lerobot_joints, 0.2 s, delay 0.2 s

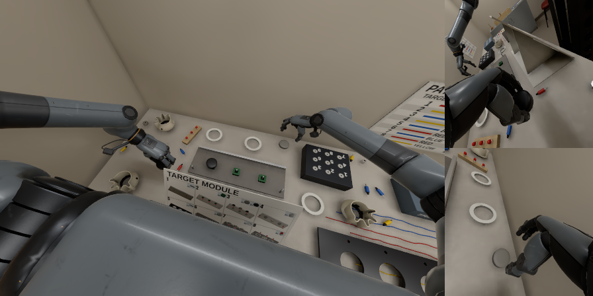R joints 53 51 -66 81 86 -39 -19, 658 -169 103, 0 0 -100, 62 78 1, 70, tips 16 3 124, 27 90 124, 6 90 125, -13 40 67. L joints 2 110 -36 124 139 -43 -97, 316 345 129, 0 0 -100, -1 100 0, 45, tips 16 -14 123, 26 -76 125, 6 -75 124, -13 -42 57. Torso joints 749. Base. Head 17 57. Camera 117 21 690, 52 16 -84, 29 -96 0
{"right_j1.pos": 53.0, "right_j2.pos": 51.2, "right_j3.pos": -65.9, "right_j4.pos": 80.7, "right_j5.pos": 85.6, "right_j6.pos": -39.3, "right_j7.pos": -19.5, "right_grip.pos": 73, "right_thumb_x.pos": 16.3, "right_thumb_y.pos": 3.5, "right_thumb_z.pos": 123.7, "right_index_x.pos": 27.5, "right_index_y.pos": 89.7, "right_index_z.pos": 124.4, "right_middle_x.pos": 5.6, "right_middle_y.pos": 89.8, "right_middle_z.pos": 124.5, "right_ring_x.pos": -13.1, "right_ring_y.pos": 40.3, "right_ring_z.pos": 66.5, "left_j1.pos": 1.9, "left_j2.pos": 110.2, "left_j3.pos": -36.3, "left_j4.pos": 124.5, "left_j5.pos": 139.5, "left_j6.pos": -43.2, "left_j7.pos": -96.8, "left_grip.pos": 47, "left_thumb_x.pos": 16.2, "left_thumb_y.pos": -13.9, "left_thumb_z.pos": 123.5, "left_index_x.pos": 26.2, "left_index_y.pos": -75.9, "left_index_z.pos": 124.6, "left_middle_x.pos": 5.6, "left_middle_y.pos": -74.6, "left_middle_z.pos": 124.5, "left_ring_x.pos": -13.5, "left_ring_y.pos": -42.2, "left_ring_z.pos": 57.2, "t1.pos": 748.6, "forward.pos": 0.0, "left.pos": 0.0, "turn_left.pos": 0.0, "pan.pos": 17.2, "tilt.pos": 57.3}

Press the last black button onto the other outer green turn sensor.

{"right_j1.pos": 53.1, "right_j2.pos": 51.2, "right_j3.pos": -65.9, "right_j4.pos": 80.5, "right_j5.pos": 85.7, "right_j6.pos": -39.3, "right_j7.pos": -19.6, "right_grip.pos": 73, "right_thumb_x.pos": 16.4, "right_thumb_y.pos": 3.3, "right_thumb_z.pos": 123.6, "right_index_x.pos": 27.7, "right_index_y.pos": 89.9, "right_index_z.pos": 124.4, "right_middle_x.pos": 5.6, "right_middle_y.pos": 90.0, "right_middle_z.pos": 124.5, "right_ring_x.pos": -13.2, "right_ring_y.pos": 40.3, "right_ring_z.pos": 66.6, "left_j1.pos": 22.4, "left_j2.pos": 97.3, "left_j3.pos": -54.6, "left_j4.pos": 125.9, "left_j5.pos": 119.2, "left_j6.pos": -39.5, "left_j7.pos": -75.2, "left_grip.pos": 31, "left_thumb_x.pos": 19.1, "left_thumb_y.pos": -45.0, "left_thumb_z.pos": 116.3, "left_index_x.pos": 25.2, "left_index_y.pos": -58.4, "left_index_z.pos": 120.8, "left_middle_x.pos": 5.6, "left_middle_y.pos": -58.2, "left_middle_z.pos": 119.5, "left_ring_x.pos": -13.3, "left_ring_y.pos": -41.9, "left_ring_z.pos": 57.4, "t1.pos": 748.3, "forward.pos": 0.0, "left.pos": 0.0, "turn_left.pos": 0.0, "pan.pos": 17.1, "tilt.pos": 57.3}
